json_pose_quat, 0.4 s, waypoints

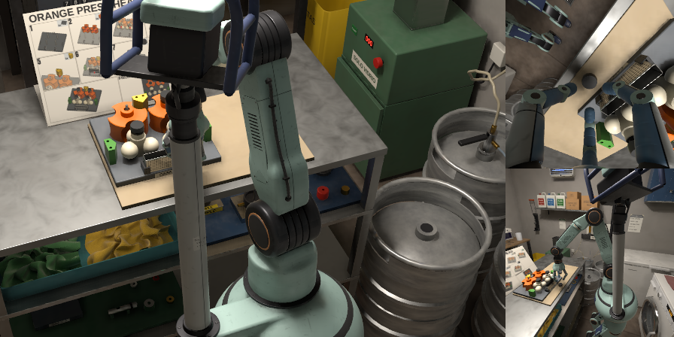R 367 62 95, 0 0 -100, 99 17 0, 45, tips 0 -31 146, 27 15 147, -26 15 147. Base. Camera -1016 544 1444, 66 -31 -69, -39 -92 4
{"arm": {"position": [0.367, 0.062, 0.095], "rotation": [0.001, 0.646, 0.763, 0.001], "gripper": 0.045, "thumb": [0.000, -0.031, 0.146], "index": [0.027, 0.015, 0.147], "middle": [-0.026, 0.015, 0.147]}, "base": [0.000, 0.000, 0.000]}

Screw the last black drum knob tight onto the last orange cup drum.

{"arm": {"position": [0.369, 0.060, 0.032], "rotation": [-0.001, 0.644, 0.765, -0.001], "gripper": 0.046}}
